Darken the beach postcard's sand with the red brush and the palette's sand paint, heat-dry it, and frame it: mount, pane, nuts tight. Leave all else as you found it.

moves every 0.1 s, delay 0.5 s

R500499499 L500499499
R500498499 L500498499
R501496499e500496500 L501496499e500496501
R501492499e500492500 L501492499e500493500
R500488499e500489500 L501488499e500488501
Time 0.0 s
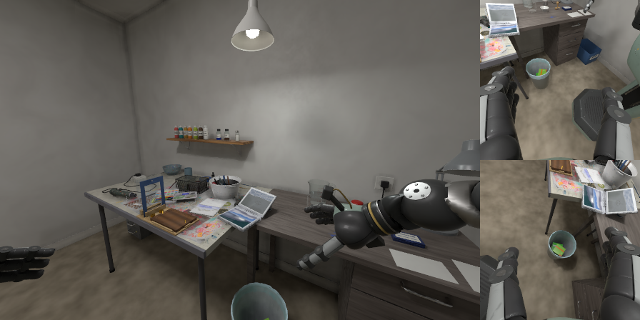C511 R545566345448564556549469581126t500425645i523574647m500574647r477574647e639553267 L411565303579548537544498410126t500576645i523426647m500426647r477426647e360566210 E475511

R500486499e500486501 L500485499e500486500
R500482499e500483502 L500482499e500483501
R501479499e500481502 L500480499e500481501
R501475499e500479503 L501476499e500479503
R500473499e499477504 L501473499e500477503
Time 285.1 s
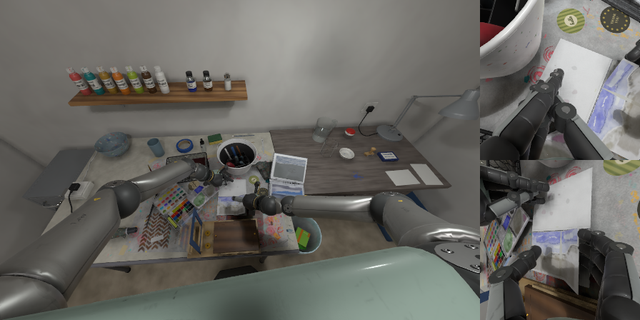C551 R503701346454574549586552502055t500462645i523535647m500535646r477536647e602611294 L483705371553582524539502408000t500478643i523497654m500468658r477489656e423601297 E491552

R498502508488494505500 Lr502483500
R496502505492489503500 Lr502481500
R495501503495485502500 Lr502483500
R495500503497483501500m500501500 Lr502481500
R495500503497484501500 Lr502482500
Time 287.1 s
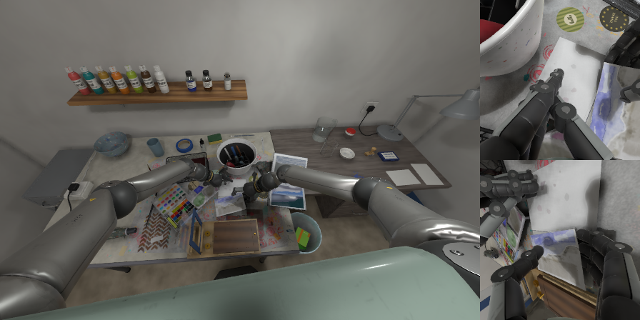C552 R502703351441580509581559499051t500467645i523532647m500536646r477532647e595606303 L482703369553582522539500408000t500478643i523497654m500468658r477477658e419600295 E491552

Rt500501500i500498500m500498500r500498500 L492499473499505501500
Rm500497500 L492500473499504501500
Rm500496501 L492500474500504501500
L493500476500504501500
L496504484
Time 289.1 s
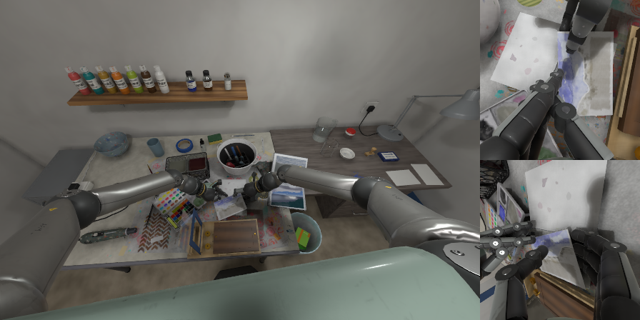C552 R501703351440580506580560508034t500473645i523525647m500525647r477525646e594606304 L476703348552584516528500404000t500478643i523497654m500468658r477492655e402598287 E491552

R498499501501498500500 Lr500499500
R499499500t500499500
Lr500498500
Lr500499500
Lr500501500
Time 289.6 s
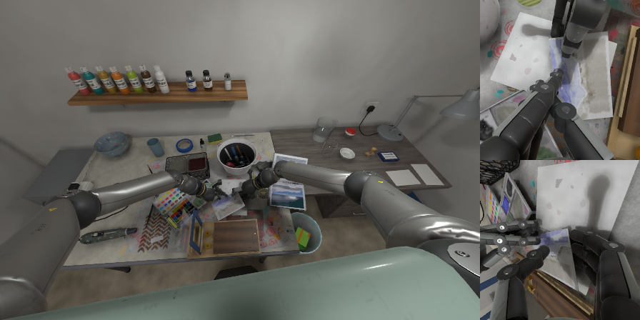C552 R498703353438578502577561520031t500475645i523524647m500524647r477524646e590605307 L476704348552584516528500404000t500478643i523497654m500468658r477491655e402598287 E491552

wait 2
Lr500500501
R501499498
Lr500498501
hold
Lr500504499
hold
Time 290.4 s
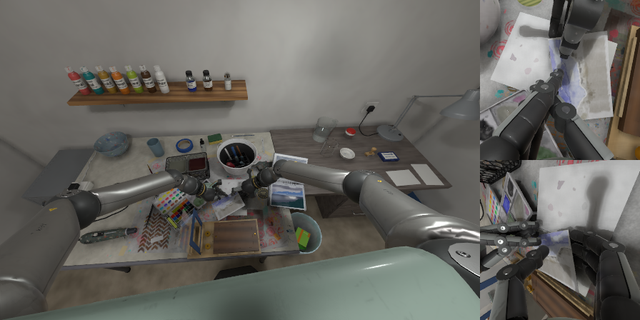C552 R498703353438578501577561521032t500474645i523524647m500524647r477524646e589605308 L476704348552584516528500404000t500478643i523497654m500468658r477492655e402598287 E491552

Lr500503499
Lr500501499
L500497498r500499500
L500494498r500493501
L500492497500501499500r500495501
L499492494500504499500
L499494490500508498500
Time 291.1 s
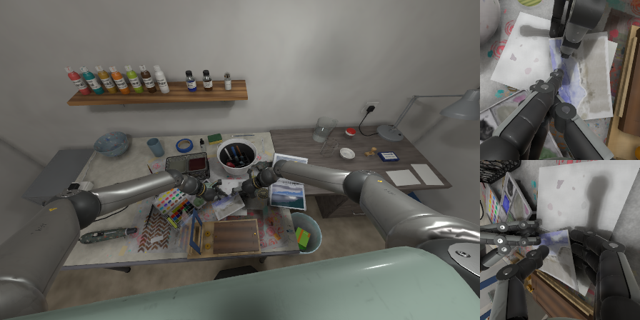C552 R498703353438578501577560521032t500474645i523524647m500524647r477524646e589605308 L476704348552584516528500404000t500478643i523497654m500468658r477495655e402598287 E491552

L499496486501511497500
L498500485501511497500
L498502486500509498500
L499504491500506499500
L500507496
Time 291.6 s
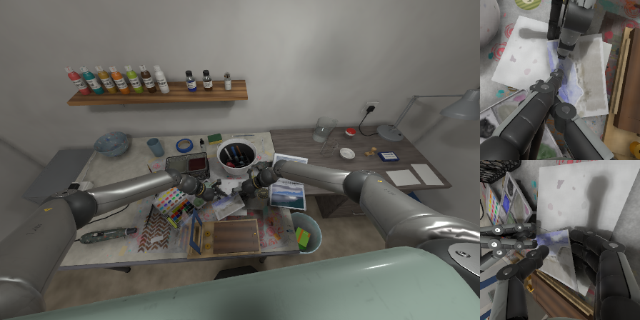C552 R498703353438578501577561521032t500474645i523524647m500524647r477524646e589605308 L476701346554583513524500403000t500478643i523497654m500468658r477491655e400597287 E491552

L500508498
L500506499
L500504499
L500504498
R499500499500499501500m500499500
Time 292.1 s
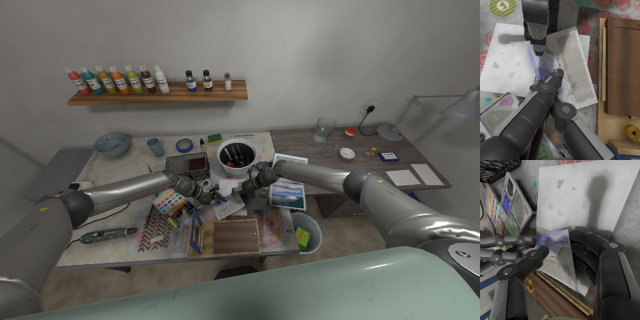C552 R498703353438578501577560521032t500474645i523524647m500524647r477524646e589605308 L476701340558581506509500400000t500478643i523497654m500468658r477491655e399596287 E491552

R498500498499499502500t500504499i500498499m500497499r500498499
R498500497498498503500t500501500i500499500m500498500r500499500
R497501496498497503500t500504500i500497500m500497500r500496500
R497500495498497503500i500497500 Lr500497501
R498500493t500501500i500499500m500499500r500500501
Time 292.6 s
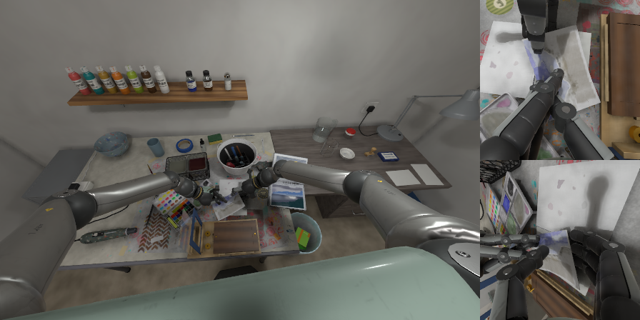C552 R498703353438578501577560521032t500474645i523524647m500524647r477524646e589605308 L476703341559581506509501400000t500478643i523497654m500468658r477492655e400598287 E491552

R499500492499500501500t500505498i500497499m500496499r500498499 Lr500496501
R500500492499500501500t500499500i500501500m500499500r500501500 Lr500495501
R501499493t500502500i500499500m500498500r500498500
R501499494t500499501m500500501r500500501 Lr500495501
R500499496i500500501m500499500 Lr500494502
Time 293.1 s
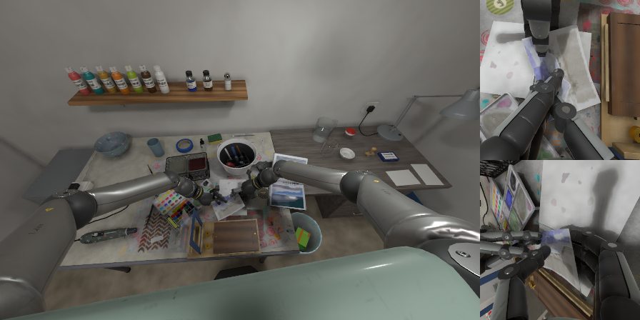C552 R497703351434575496573565522025t500478644i523521646m500521647r477521646e588605308 L476703341558581506509501400000t500478643i523497654m500468658r477493655e400597287 E491552

Rt500505499i500497500m500496499r500497499
R500499500499500500500t500500501i500501500m500499499r500499499
Rt500504499i500498499m500498499r500497499 Lr500496501
Rt500499500i500500501m500502500r500500501 Lr500493501
Rt500499501i500500501 Lr500492501
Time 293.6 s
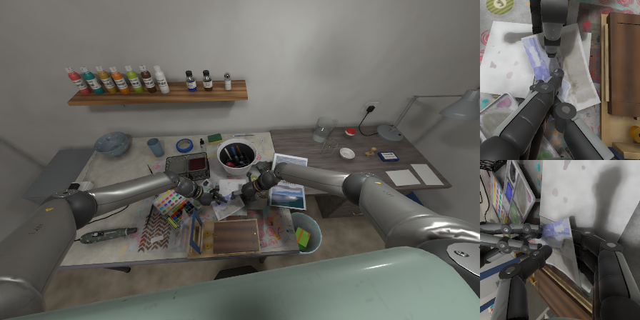C552 R497703348433574495572566521023t500479644i523520646m500519647r477520647e589606307 L476703341558581506509501400000t500478643i523497654m500468658r477493655e400597287 E491552

R500499499t500498501
Lr500491501
R501499499t500503500i500495500m500497501r500496500 Lr500490501
R502498500t500505500i500494500m500496501r500494500
R503497501t500505500i500493499m500495500r500494500 Lr500489501
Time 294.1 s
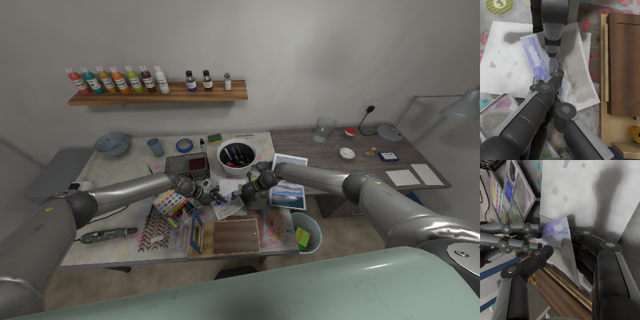C552 R497703348433574495572566521019t500481644i523519647m500518646r477519646e589606307 L476703340558581506509501400000t500478643i523497654m500468658r477493655e400597287 E491552

R503496501t500505500i500493499m500494499r500494499 Lr500489501
R503496500t500505500i500494500m500494500r500494500 Lr500488501
Rt500505500i500495500m500495500r500494500 Lr500488500
Rt500505500i500495500m500495500r500495500
Rt500505500i500495500m500494500r500494500 Lr500488500
